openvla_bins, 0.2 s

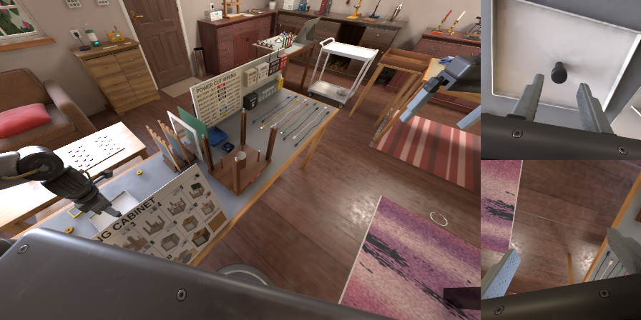R 450 -94 368, 0 64 77, -98 -16 13, 110. L -507 195 628, 0 64 77, 83 43 -36, 42. Base. Head 12 50. Camera 1455, 0 -64 -77

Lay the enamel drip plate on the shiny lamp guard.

128 128 128 128 128 128 255 125 134 136 128 128 128 98 128 128 128 128 128
